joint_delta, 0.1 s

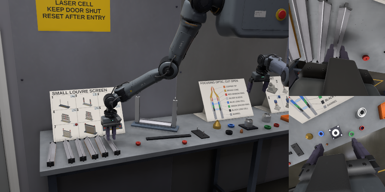R joints -18 -6 19 120 -22 -84 6, 365 -322 267, 28 -5 -96, -6 -100 4, 94. L joints 17 10 70 47 26 -60 -81, 258 614 53, 0 0 -100, 21 -98 0, 22. Torso joints 742. Base. Camera -1049 705 643, 94 -20 -26, -20 -98 2

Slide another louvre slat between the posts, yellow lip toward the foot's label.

L508517506453483530515500
